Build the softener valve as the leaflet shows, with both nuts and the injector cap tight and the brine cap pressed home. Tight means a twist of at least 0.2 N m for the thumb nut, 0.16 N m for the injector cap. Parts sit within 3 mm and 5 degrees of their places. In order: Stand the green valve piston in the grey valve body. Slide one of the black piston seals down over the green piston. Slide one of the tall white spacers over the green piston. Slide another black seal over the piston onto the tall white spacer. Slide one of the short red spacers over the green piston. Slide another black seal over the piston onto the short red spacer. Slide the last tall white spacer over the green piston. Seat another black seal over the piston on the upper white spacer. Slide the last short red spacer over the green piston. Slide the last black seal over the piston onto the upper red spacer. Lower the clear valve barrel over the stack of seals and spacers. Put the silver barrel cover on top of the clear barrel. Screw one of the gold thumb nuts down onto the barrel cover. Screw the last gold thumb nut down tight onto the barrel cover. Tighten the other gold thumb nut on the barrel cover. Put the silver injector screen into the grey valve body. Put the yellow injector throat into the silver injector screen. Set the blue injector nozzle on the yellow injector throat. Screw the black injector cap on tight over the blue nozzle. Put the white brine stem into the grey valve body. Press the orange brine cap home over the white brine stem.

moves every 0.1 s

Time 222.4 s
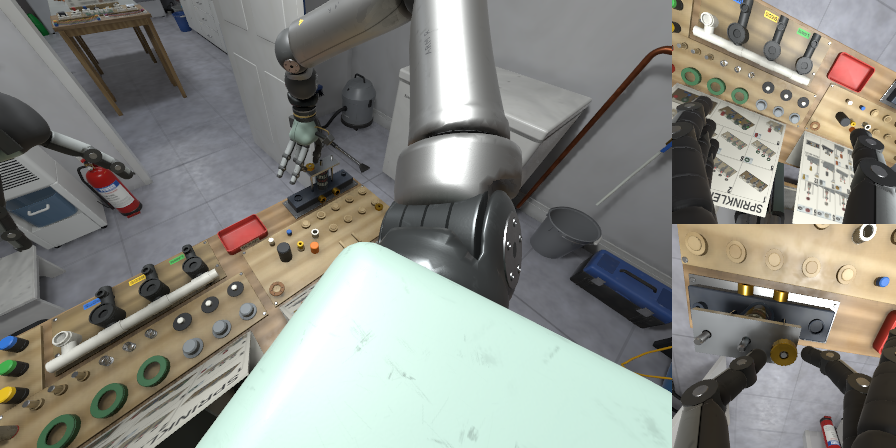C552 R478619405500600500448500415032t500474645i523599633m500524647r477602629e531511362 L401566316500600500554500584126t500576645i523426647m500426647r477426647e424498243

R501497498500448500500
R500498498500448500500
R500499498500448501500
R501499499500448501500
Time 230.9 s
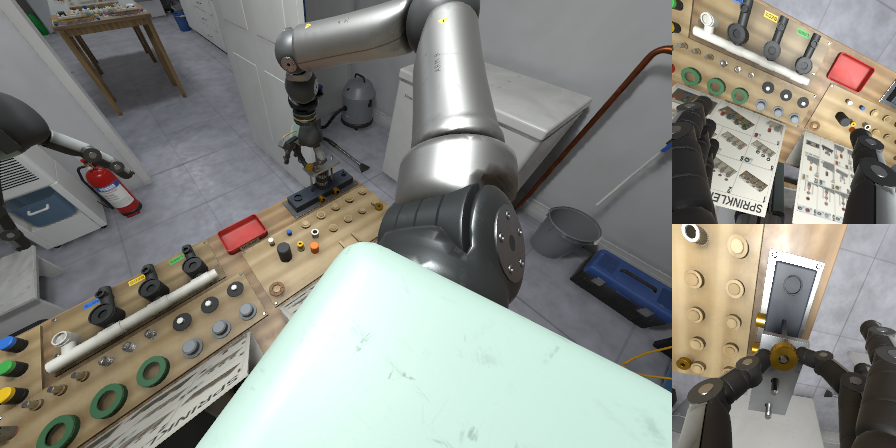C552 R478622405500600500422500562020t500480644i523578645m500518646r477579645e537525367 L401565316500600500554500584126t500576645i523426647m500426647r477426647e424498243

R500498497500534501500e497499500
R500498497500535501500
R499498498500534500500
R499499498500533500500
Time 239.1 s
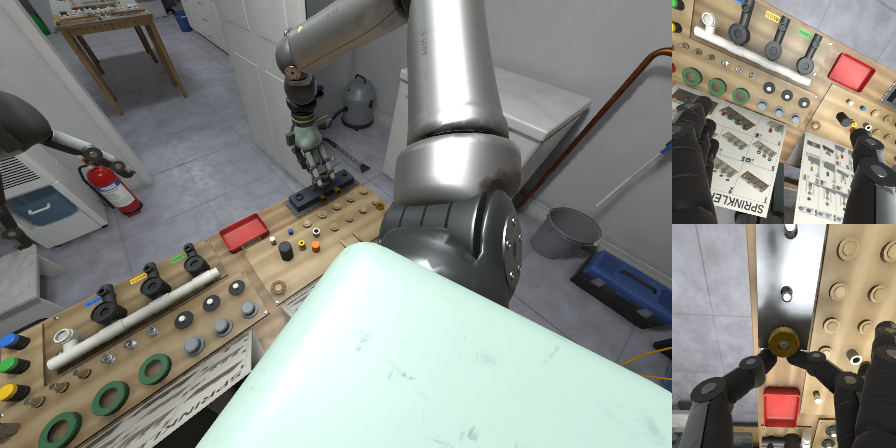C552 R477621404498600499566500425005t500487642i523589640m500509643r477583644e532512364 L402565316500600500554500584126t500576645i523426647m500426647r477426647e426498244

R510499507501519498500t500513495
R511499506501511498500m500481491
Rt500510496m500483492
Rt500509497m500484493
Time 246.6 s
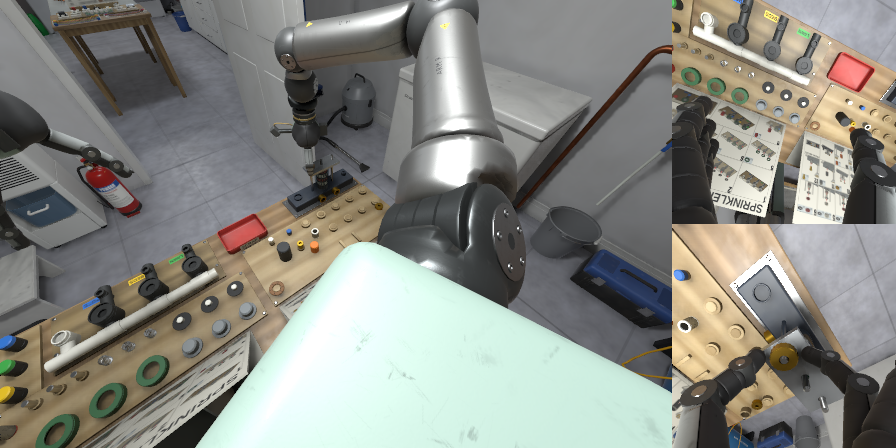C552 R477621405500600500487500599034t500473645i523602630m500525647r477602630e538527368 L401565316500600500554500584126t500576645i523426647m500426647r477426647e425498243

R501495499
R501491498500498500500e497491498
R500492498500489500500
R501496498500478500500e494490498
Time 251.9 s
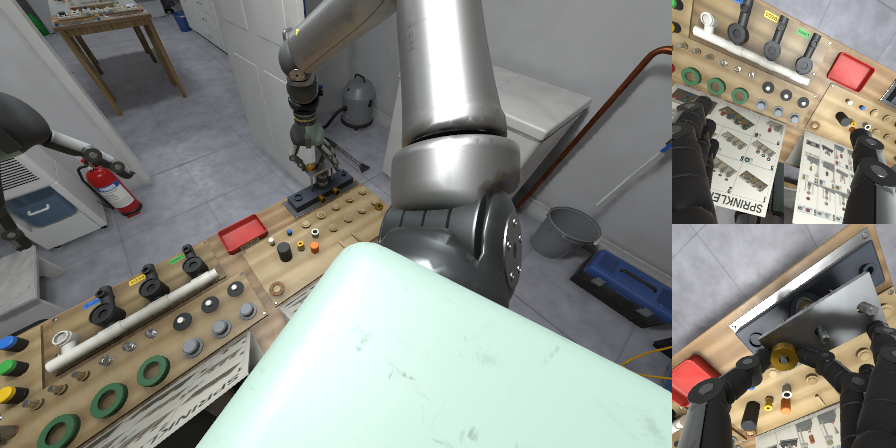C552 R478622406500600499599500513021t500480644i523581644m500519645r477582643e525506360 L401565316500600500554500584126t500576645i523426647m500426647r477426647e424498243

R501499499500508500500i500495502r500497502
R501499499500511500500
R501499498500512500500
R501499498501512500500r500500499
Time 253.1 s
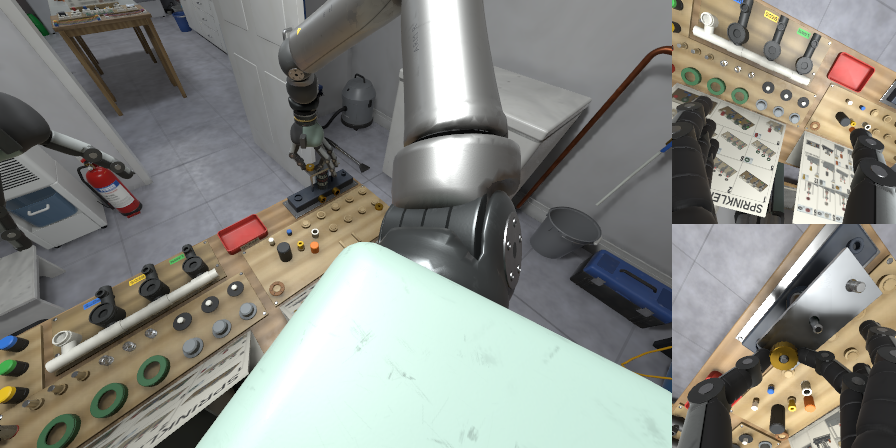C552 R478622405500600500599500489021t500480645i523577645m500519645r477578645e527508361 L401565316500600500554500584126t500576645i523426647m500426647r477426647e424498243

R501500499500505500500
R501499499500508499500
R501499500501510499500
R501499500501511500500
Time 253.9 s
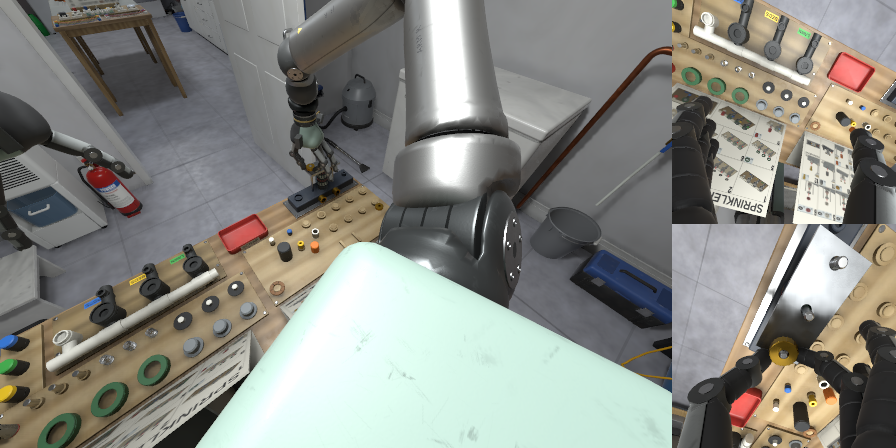C552 R477622405499600499594500466020t500480645i523577645m500518645r477578645e529509362 L401565316500600500554500584126t500576645i523426647m500426647r477426647e425498244

Rt500512495m500484494
Rt500512496
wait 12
Rt500508497i500505498m500489496r500505498
Rt500500499i500516491m500499499r500514492
Rt500492500i500523485m500508501r500517490
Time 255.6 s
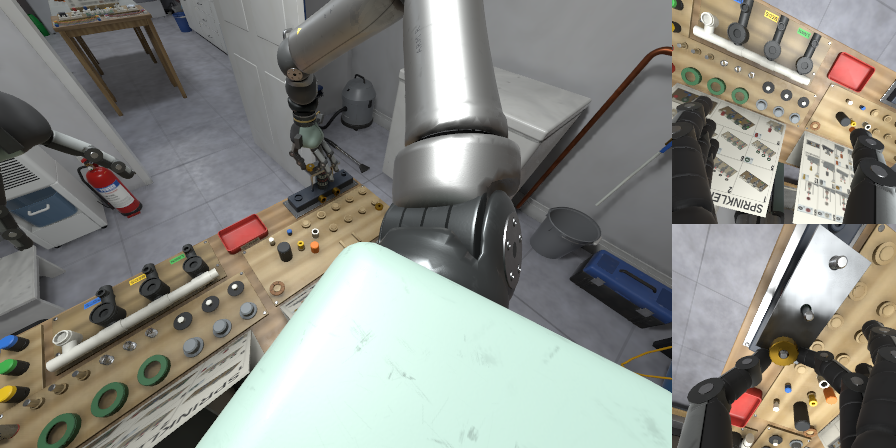C552 R477622405500600499594500466021t500479645i523579644m500518645r477580645e529509362 L401565316500600500554500584126t500576645i523426647m500426647r477426647e425498244

Rt500491500i500520487m500510501r500519487
Rt500491500i500513490m500511501
R501499500500501500500m500510501r500509493
Rt500498500
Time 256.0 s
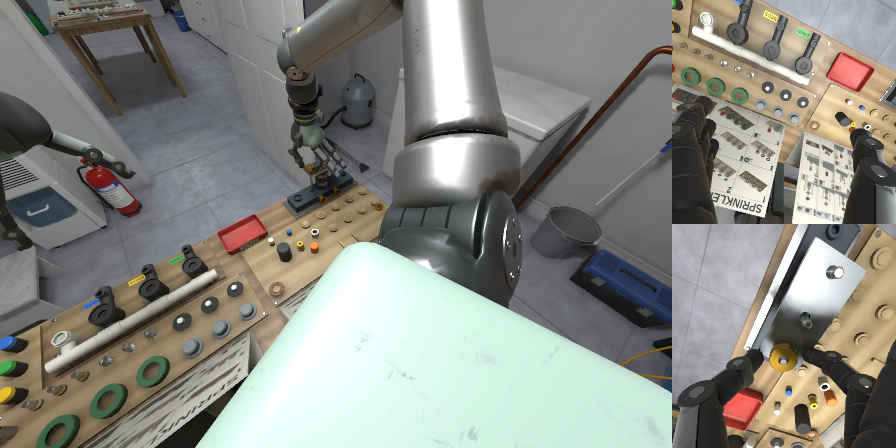C552 R478622406500600500594500465036t500471645i523602630m500525646r477599632e528509362 L401566316500600500554500584126t500576645i523426647m500426647r477426647e424498243

Ri500503497m500507501
Rt500501500i500504496
Ri500504496m500504501
R501494499i500504496
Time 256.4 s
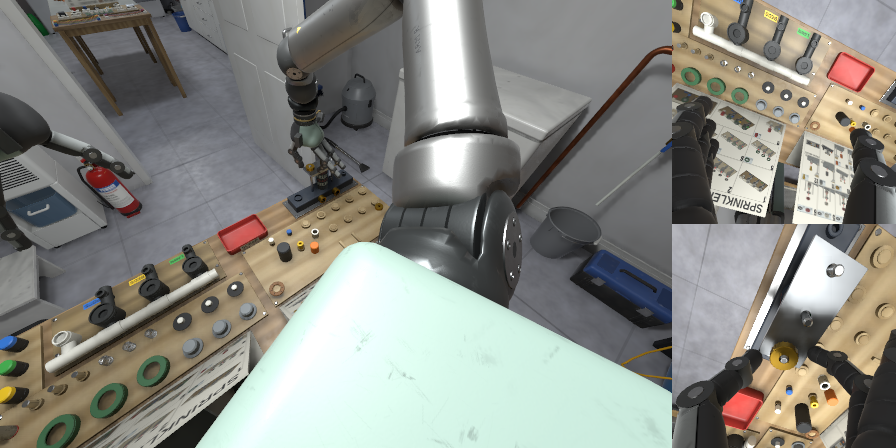C552 R478622405500600499594500465043t500470645i523599632m500531646r477603629e528509362 L401565316500600500554500584126t500576645i523426647m500426647r477426647e424498243

R501487499i500504496m500502501
R500482498i500504496m500498500
R500482498m500496500
R500487498
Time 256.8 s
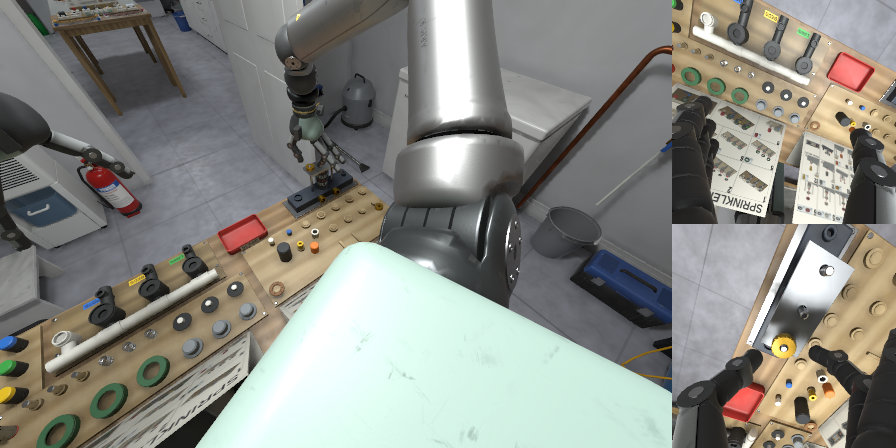C552 R478616405500600500594500465044t500470645i523599633m500532647r477603629e529506360 L401565316500600500554500584126t500576645i523426647m500426647r477426647e424498243

Rm500497500
Ri500504496
hold
hold
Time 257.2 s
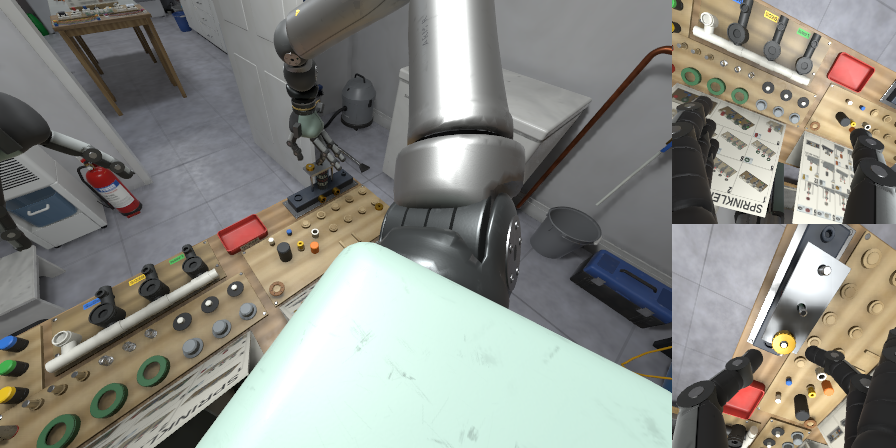C552 R478615405500600499594500465041t500470645i523598633m500528647r477603629e529505359 L401565316500600500554500584126t500576645i523426647m500426647r477426647e424498243

R509498496501497500500
R519498492501494500500i500504496e518501499
R530498489500491500500
R537498488500488500500
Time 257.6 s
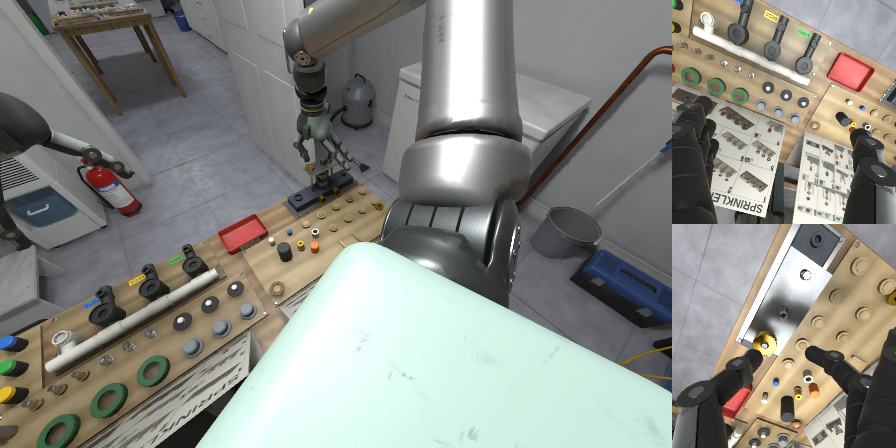C552 R483614404500600500596500470041t500470645i523598633m500528647r477603629e538505358 L401565316500600500554500584126t500576645i523426647m500426647r477426647e425498243

R540500487500487500500
R540504487500487500500i500504496
R539510487500487500500
R538514489500487499500
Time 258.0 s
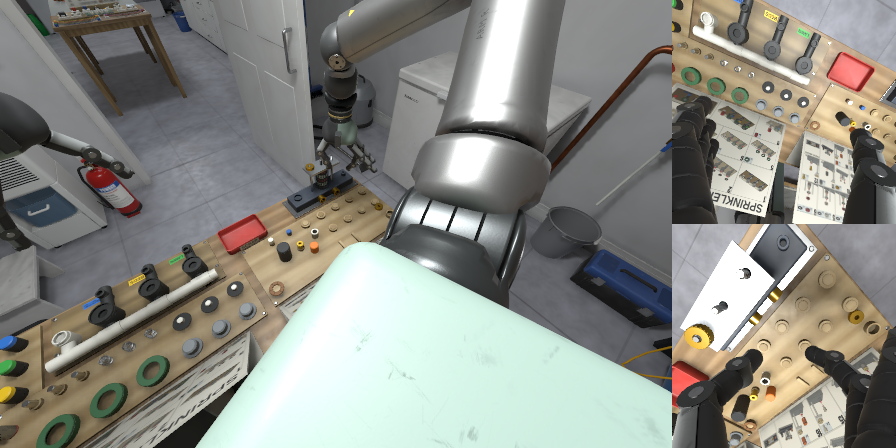C552 R500616399499600500599501490041t500470645i523598633m500528647r477603629e552504354 L401565316500600500554500584126t500576645i523426647m500426647r477426647e424498243

R537516491500487499500i500506494
R536517491500487500500
R536518491500487500500
R536518491500487500500i500504496
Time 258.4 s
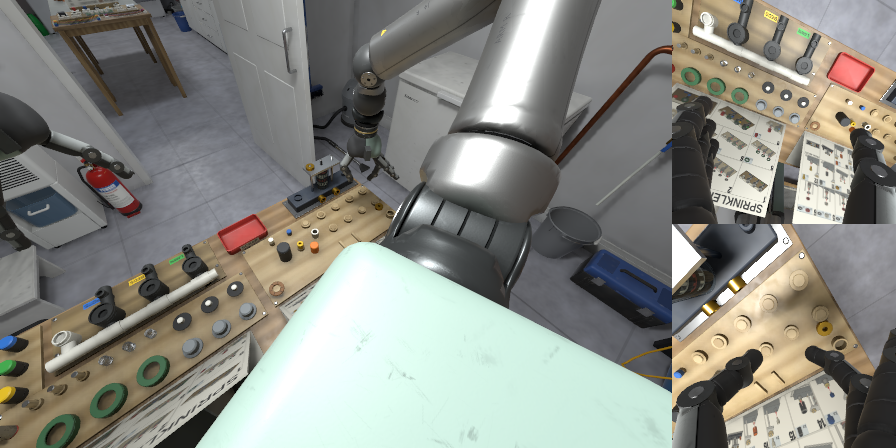C552 R516624395499600500600501510041t500470645i523599632m500528647r477603629e560505351 L401565316500600500554500584126t500576645i523426647m500426647r477426647e424498243

R535520492500487500500
R534522493500487499500
R526528494500491499500
R516535495
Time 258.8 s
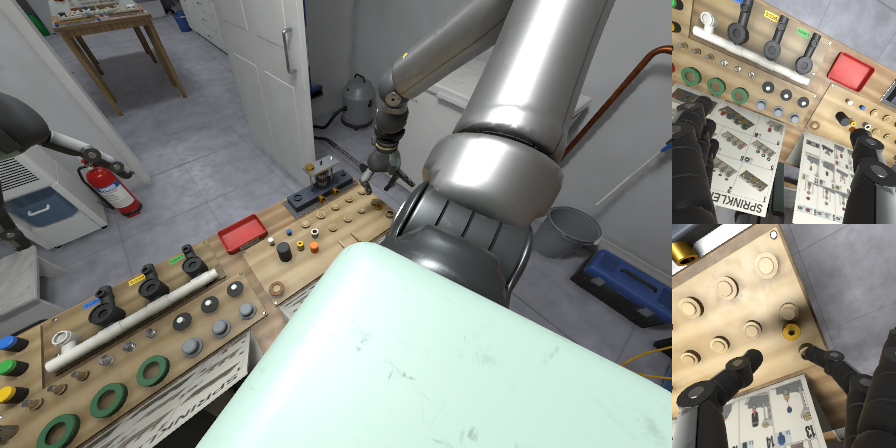C552 R532635392500600499595500530041t500470645i523598633m500528647r477603629e563507351 L401565316500600500554500584126t500576645i523426647m500426647r477426647e424498243

R508531497i500504496
R503520497
R501509497
hold
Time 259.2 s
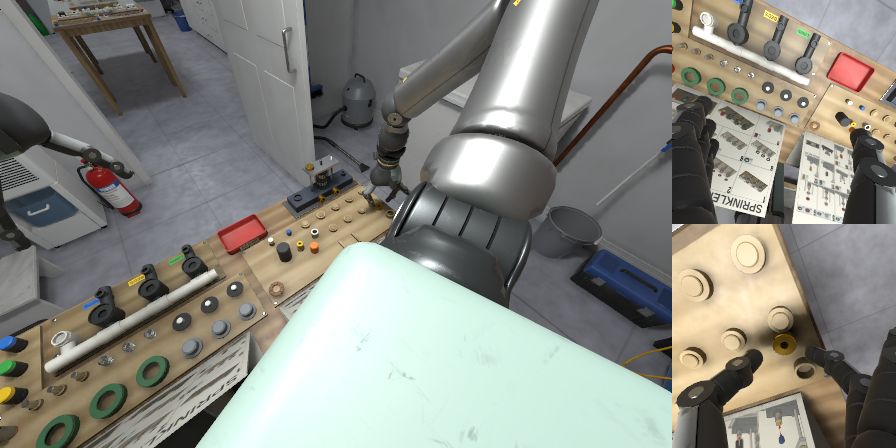C552 R534645391500600499595500530041t500470645i523598633m500528647r477603629e564513354 L401565316500600500554500584126t500576645i523426647m500426647r477426647e424498243

Ri500504496
hold
R500499500
hold
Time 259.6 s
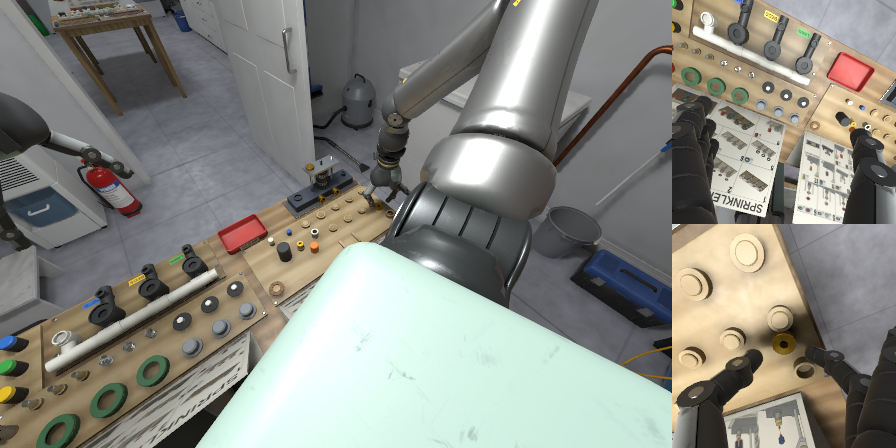C552 R534646392500600500595500530041t500470645i523598633m500528647r477603629e564514354 L401565316500600500554500584126t500576645i523426647m500426647r477426647e424498243

R500500499i500506494
R500501498
R500504499i500504496
R500506499i500504496
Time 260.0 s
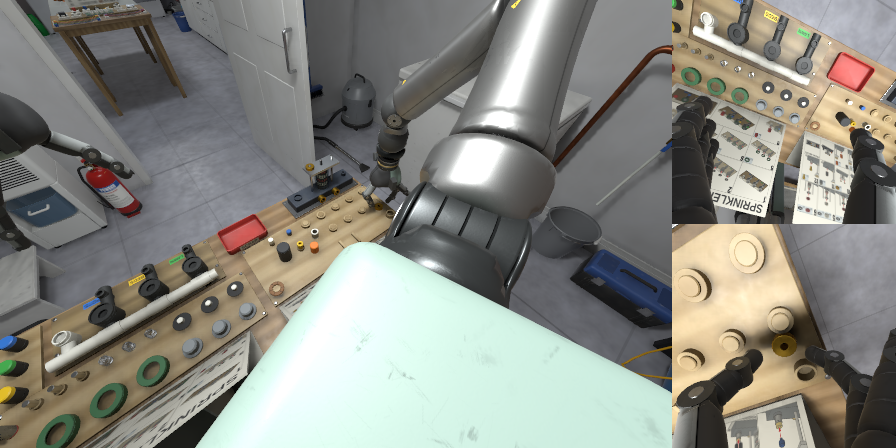C552 R534647392500600500595500530041t500470645i523599632m500528647r477603629e564515355 L401565316500600500554500584126t500576645i523426647m500426647r477426647e424498243

R501508499
R500509499i500504496
R500507499
R500504499
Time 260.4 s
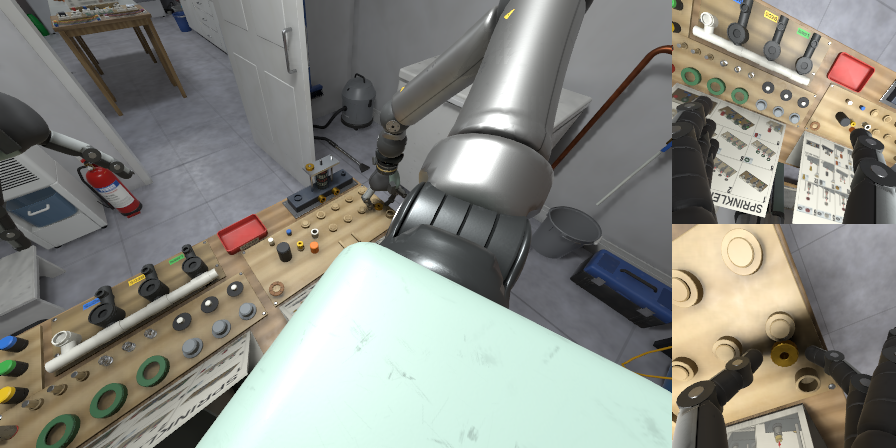C552 R534651392500600499595500530041t500470645i523598633m500528647r477603629e564518356 L401565316500600500554500584126t500576645i523426647m500426647r477426647e424498243

R500502499
Ri500504496
hold
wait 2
R502500498t500501500m500498500
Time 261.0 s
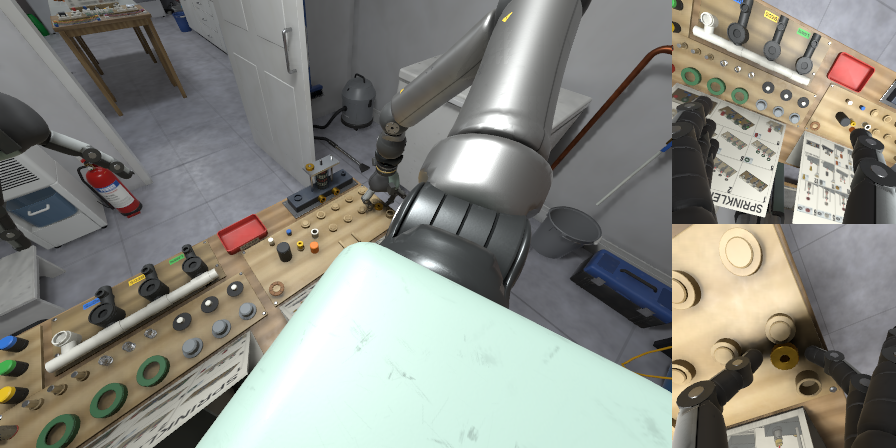C552 R534652392500600500595500530040t500470645i523598633m500528647r477603629e564519357 L401565316500600500554500584126t500576645i523426647m500426647r477426647e424498243

R502500497t500504500m500495500
Rt500508500i500505496m500492500
Rt500511500m500495500
Rt500505500m500495500
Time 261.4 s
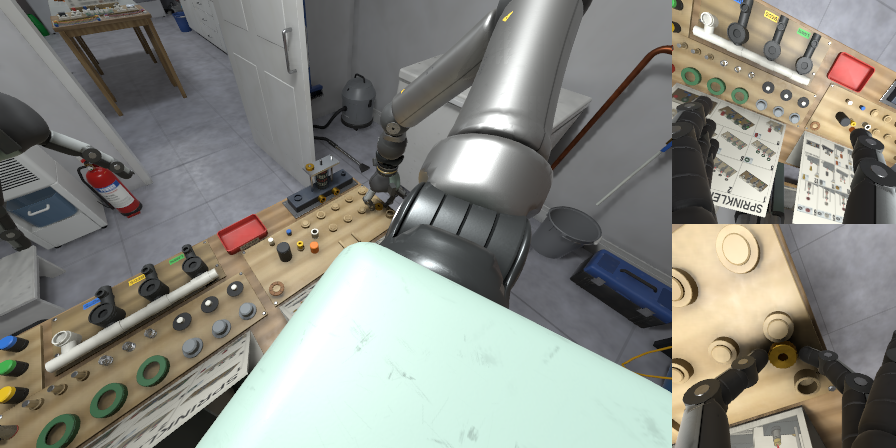C552 R534652392500600500595500530027t500477645i523600631m500522647r477603629e564518357 L401565316500600500554500584126t500576645i523426647m500426647r477426647e424498243

Rt500505500m500495500
Rt500502499m500496499
Rt500507498i500499501m500490497r500498502
R501497498t500510496i500495504m500485494r500494505
R502494497t500511496i500492506m500484494r500492506
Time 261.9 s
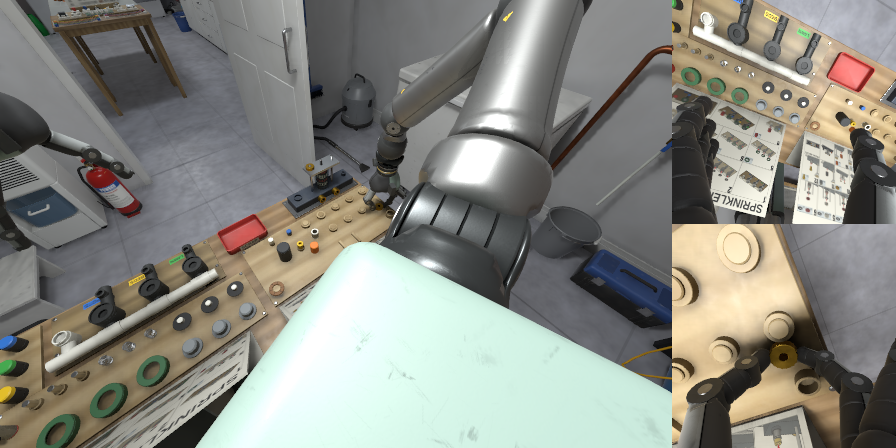C552 R534652391500600500595500530022t500479645i523601631m500519646r477602630e564518356 L401565316500600500554500584126t500576645i523426647m500426647r477426647e424498243

R501490497i500493506r500493506
R500488498t500510497i500494505r500494505
R500487499i500493504r500493505
R500488499
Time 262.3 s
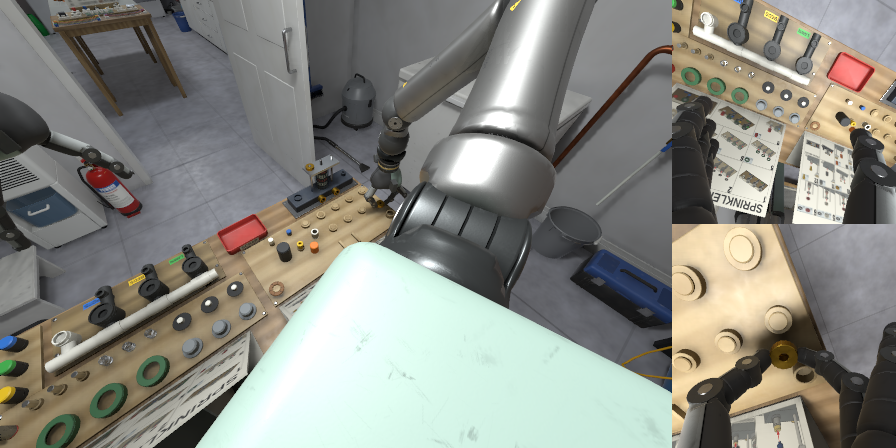C552 R534647391500600500595500530021t500480644i523592638m500518646r477593637e564514354 L401565316500600500554500584126t500576645i523426647m500426647r477426647e424498243

R500490499
R500493499i500501499r500496502
Rr500495503
R501498498
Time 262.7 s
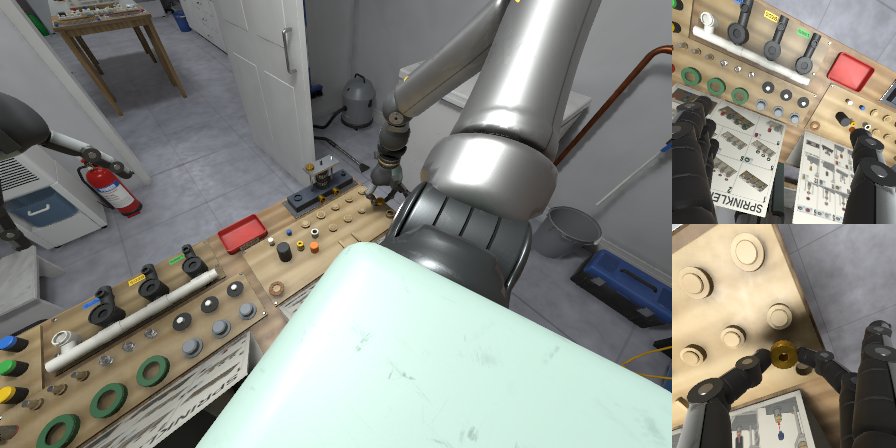C552 R534644391500600500595500530021t500480644i523584643m500518646r477586641e564512353 L401565316500600500554500584126t500576645i523426647m500426647r477426647e424498243

Rr500495502
hold
R499497499
R497488501500497500500r500496502
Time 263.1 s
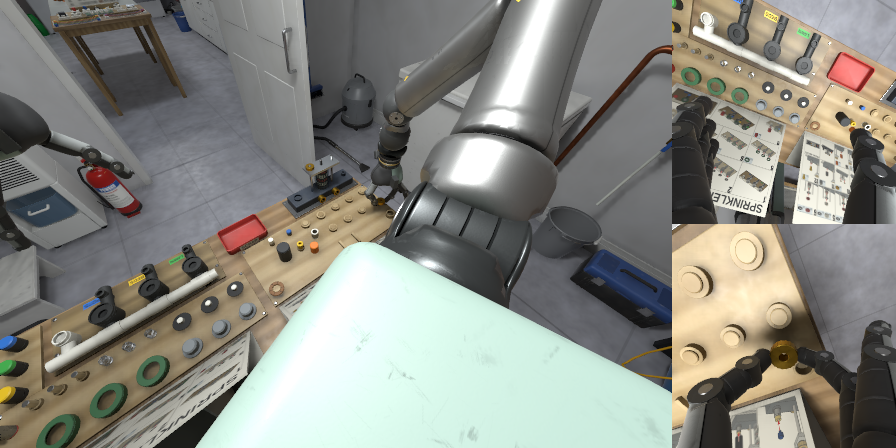C552 R534644391500600500595500530021t500480644i523584643m500518646r477581643e564512353 L401565316500600500554500584126t500576645i523426647m500426647r477426647e424498243

R494477503500493500500
R490467505500490500500
R488461507500489501500
R486462509500487501500
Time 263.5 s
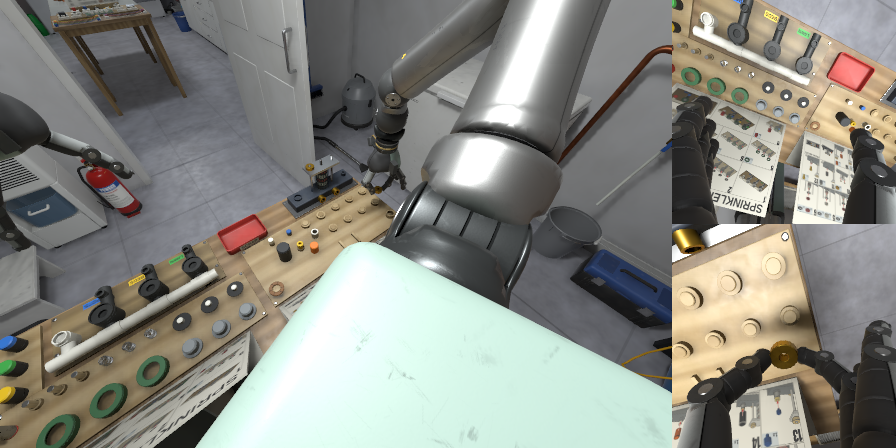C552 R531634393500600500591500541021t500480644i523584643m500518646r477578645e562504349 L401565316500600500554500584126t500576645i523426647m500426647r477426647e424498243

R484466510500485500500
R481475512500484500500
R478481515500483500500
R476484516500482500500
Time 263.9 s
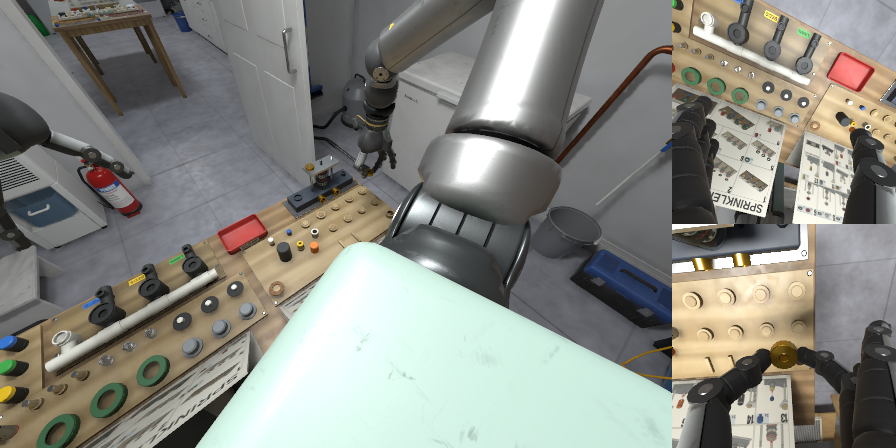C552 R522620400500600500578500563021t500480644i523584643m500518646r477578645e555499349 L401565316500600500554500584126t500576645i523426647m500426647r477426647e424498243

R476485515500483500500
R476486514500483500500
R476486515501482501500
R474489517501482501500
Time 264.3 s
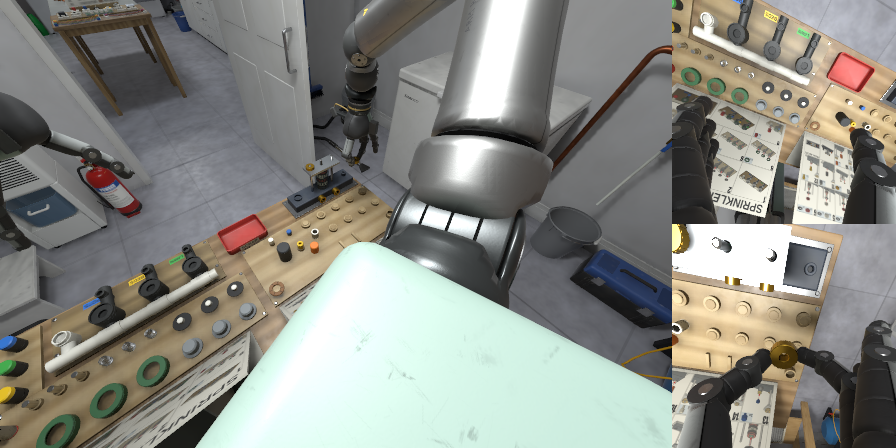C552 R513615406500600499561500579021t500480644i523584643m500518646r477578645e545497351 L401565316500600500554500584126t500576645i523426647m500426647r477426647e424498243

R471493519501483500500
R469497520500483500500
R469499520500483500500
R479503513501489500500
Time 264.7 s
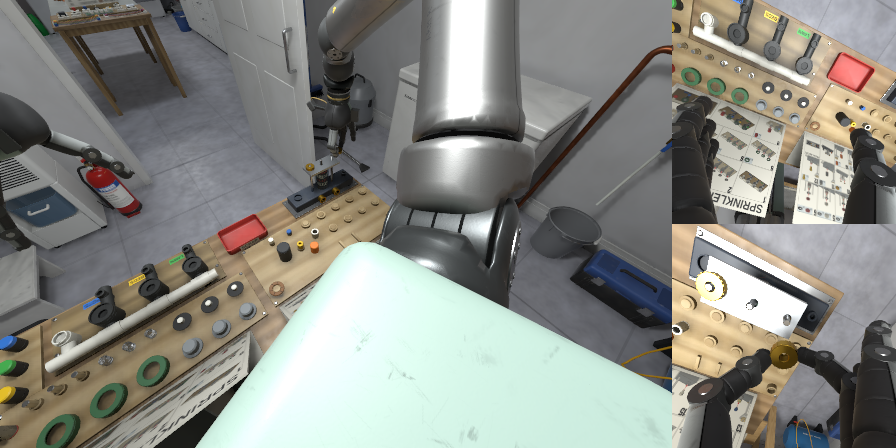C552 R498613416500600500535500594021t500480644i523584643m500518646r477578645e531499355 L401565316500600500554500584126t500576645i523426647m500426647r477426647e424498243

R489506505501495501500
R497504501
R501500499
hold
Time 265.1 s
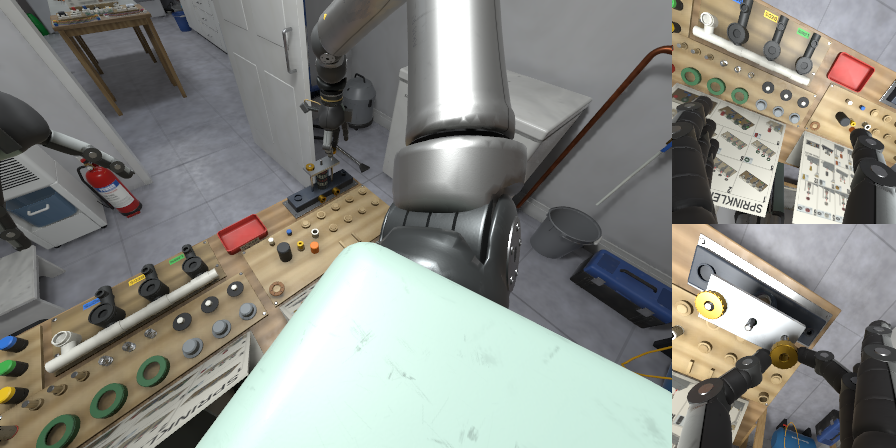C552 R495615418500600500530500595021t500480644i523584643m500518646r477578645e528501357 L401565316500600500554500584126t500576645i523426647m500426647r477426647e424498243

hold
R499500499
R499502500
R500502499
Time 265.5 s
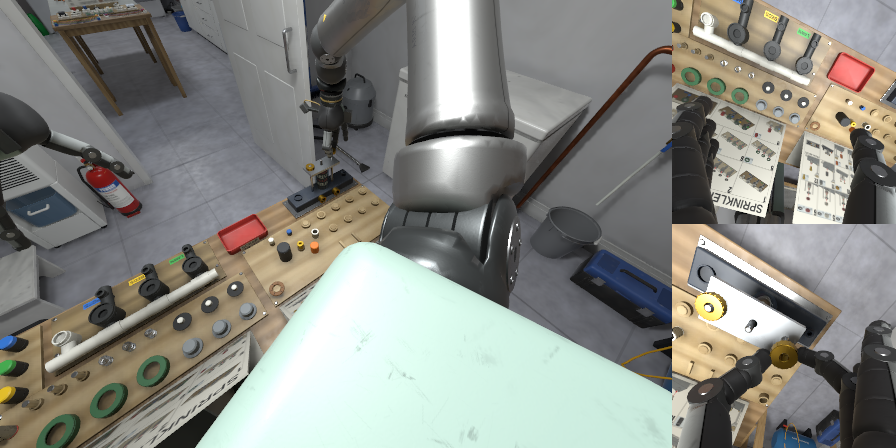C552 R495616418500600500530500595021t500480644i523584643m500518646r477578645e528502357 L401565316500600500554500584126t500576645i523426647m500426647r477426647e424498243

R500502498
R500502498
R501503498
R501503499
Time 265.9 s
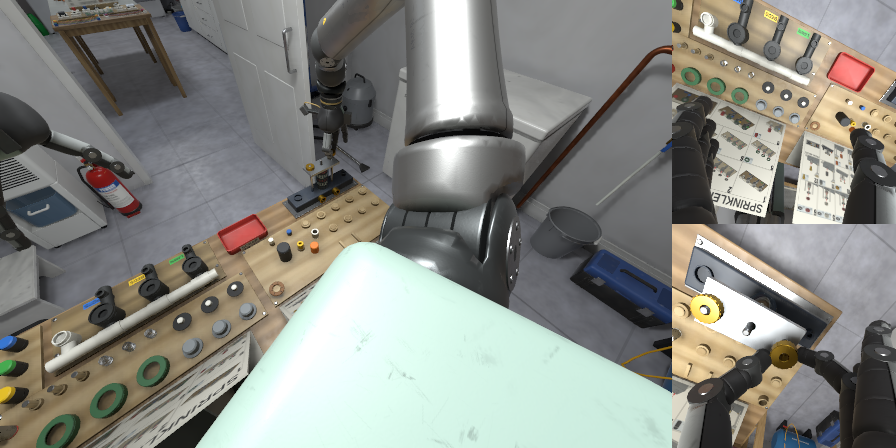C552 R494618418500600500530500595021t500480644i523584643m500518646r477578645e528503358 L401565316500600500554500584126t500576645i523426647m500426647r477426647e424498243

R500502499
R500500499
hold
hold
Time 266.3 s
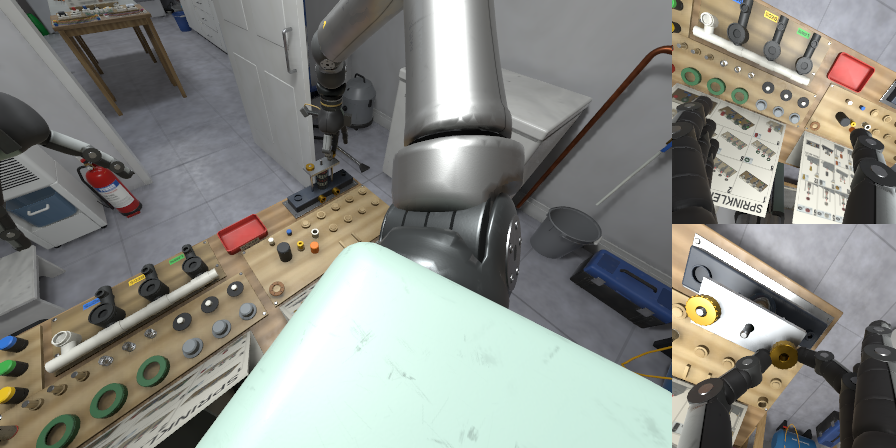C552 R494619418500600500530500595021t500480644i523584643m500518646r477578645e527503358 L401565316500600500554500584126t500576645i523426647m500426647r477426647e424498243

R500500498
R500501498
R500502498
R501502498
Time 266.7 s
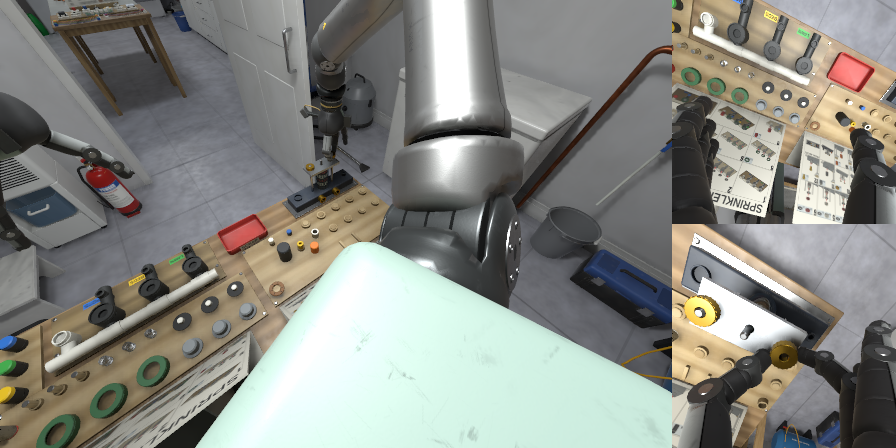C552 R494619418500600500530500595021t500480644i523584643m500518646r477578645e527504358 L401565316500600500554500584126t500576645i523426647m500426647r477426647e424498243

R501502498
R500501499
hold
hold
hold
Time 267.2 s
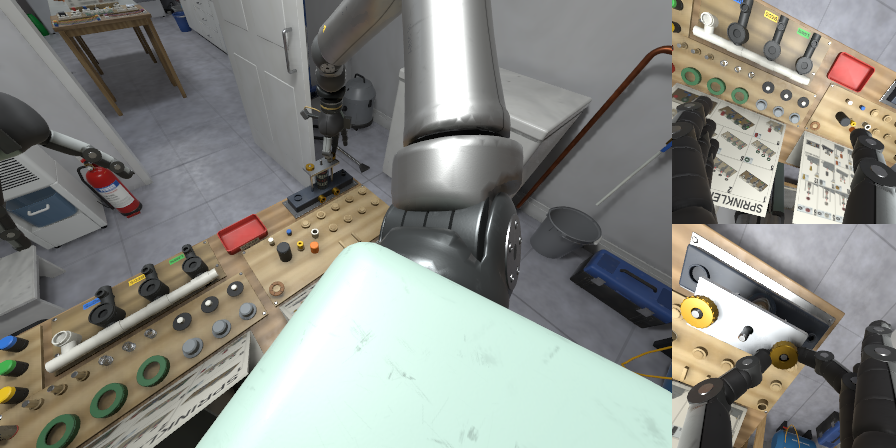C552 R494620418500600500530500595021t500480644i523584643m500518646r477578645e527504359 L401565316500600500554500584126t500576645i523426647m500426647r477426647e424498243

R500500499500507500500
R500500499500515500500
R500499498500524500500
R500499498500531500500
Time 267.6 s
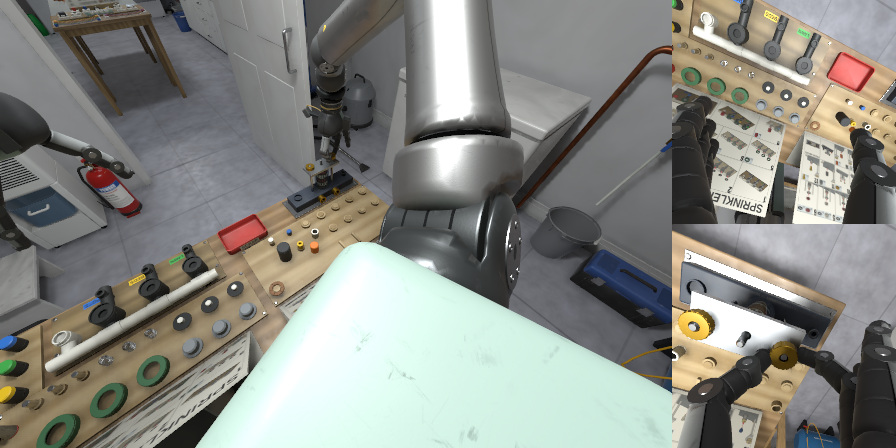C552 R494620418500600500550500587021t500480644i523584643m500518646r477578645e529505359 L401565316500600500554500584126t500576645i523426647m500426647r477426647e424498243

R500500498500534500500
R500499498500534500500
R500499499500533500500
R500499499500534500500
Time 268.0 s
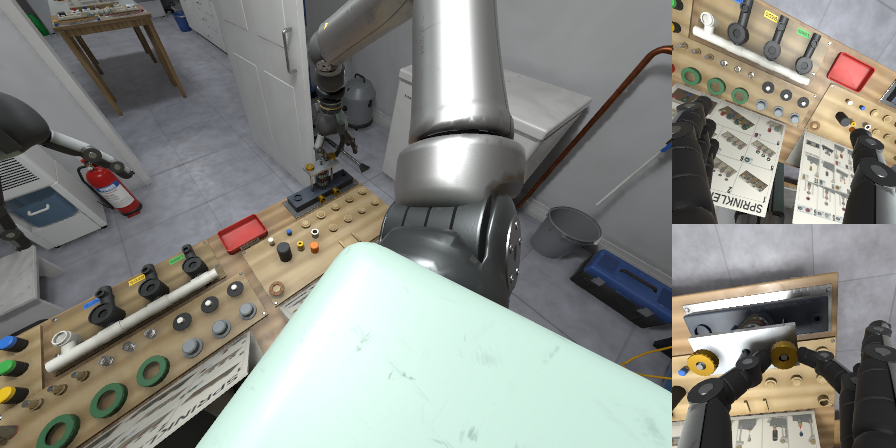C552 R494620418500600500582500557021t500480644i523584643m500518646r477578645e532508361 L401565316500600500554500584126t500576645i523426647m500426647r477426647e424498243

R500499498500534500500
R500500498500534500500
R501500499500533500500
R501499499500533500500
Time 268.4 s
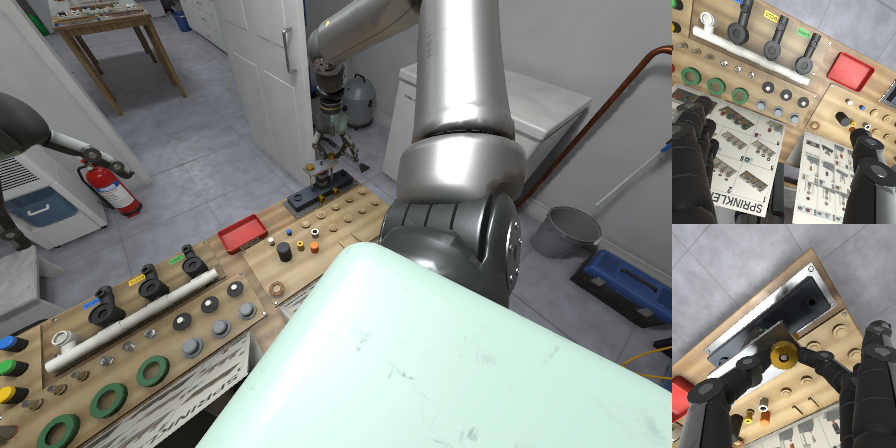C552 R494621418500600500600500508021t500480644i523584643m500518646r477578645e536512362 L401565316500600500554500584126t500576645i523426647m500426647r477426647e424498243

R501499499500534500500
R500499499500534500500
R500499499500534500500
R500499499500533500500e504512505
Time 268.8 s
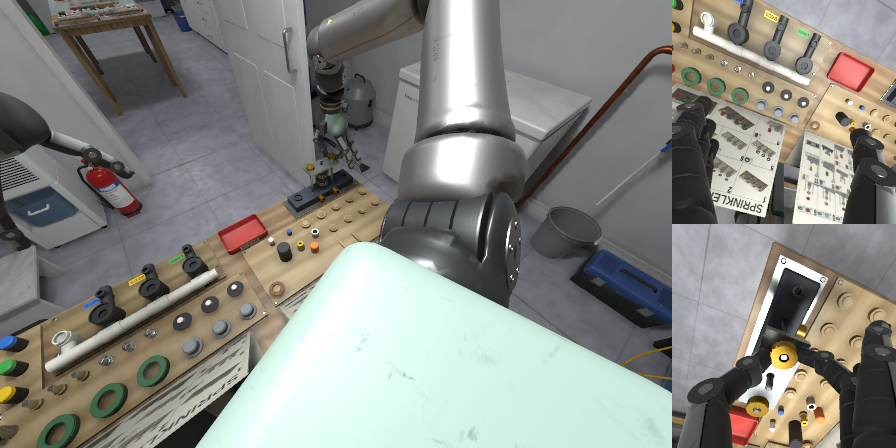C552 R494620418500600500591500458021t500480644i523584643m500518646r477578645e538515364 L401565316500600500554500584126t500576645i523426647m500426647r477426647e424498243

R500499498500533500500
R500499499500534500500
R500499499500534500500
R501499498500533500500
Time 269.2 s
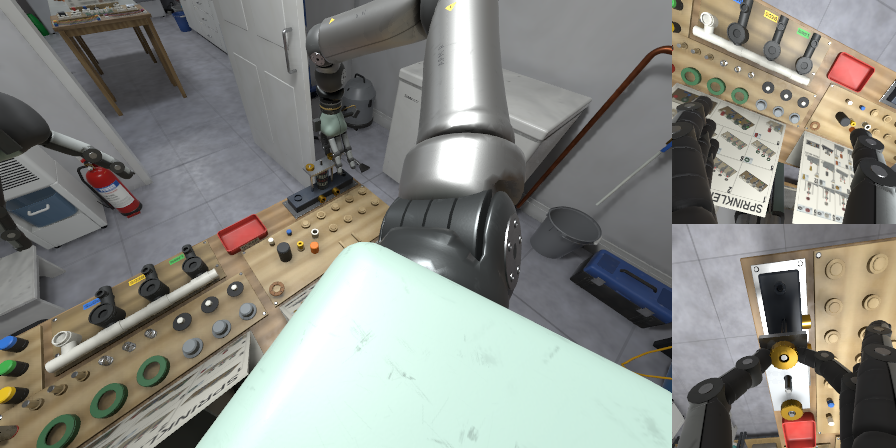C552 R494621418500600500553500415021t500480644i523584643m500518646r477578645e541519365 L401565316500600500554500584126t500576645i523426647m500426647r477426647e424498243

R501499499500534500500
R501499499500534500500
R501499499500533500500
R501499498500533500500
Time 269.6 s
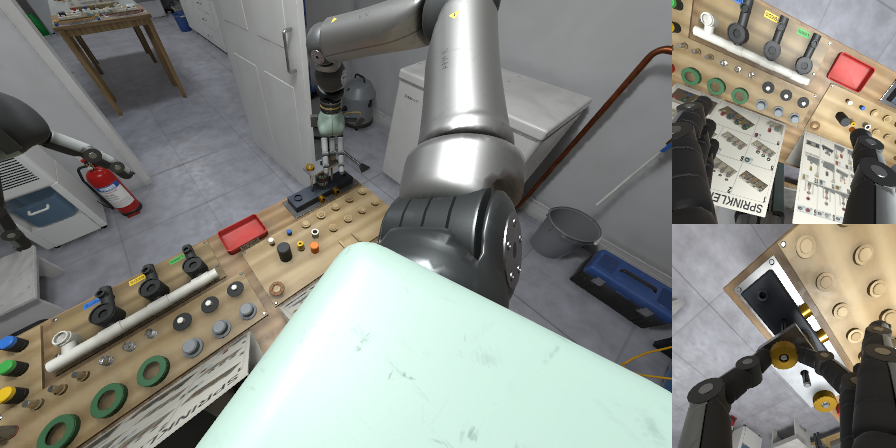C552 R494621418500600500511500401021t500480644i523584643m500518646r477578645e542522366 L401565316500600500554500584126t500576645i523426647m500426647r477426647e424498243

R501499498500527500500
R501499498500519500500
R501499498500510500500
hold
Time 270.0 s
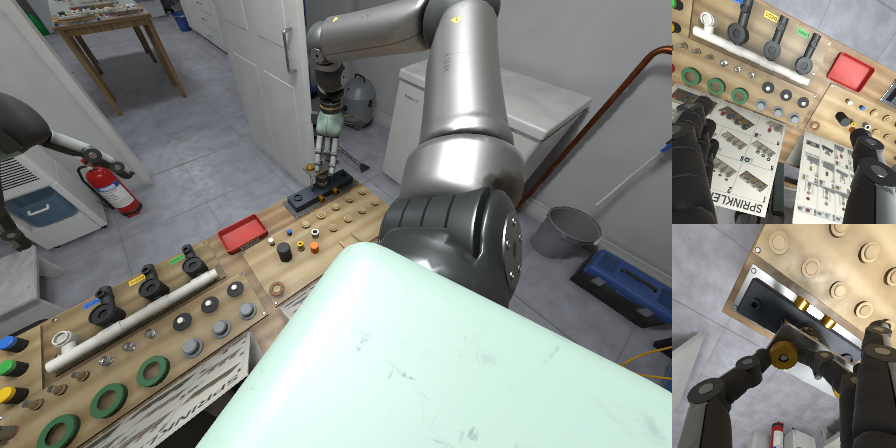C552 R494621418499600500475500403021t500480644i523584643m500518646r477578645e543524366 L401565316500600500554500584126t500576645i523426647m500426647r477426647e424498243

hold
Rt500508498i500504498m500489497
Rt500503499i500501499m500496499
Rt500499500i500500501m500501500
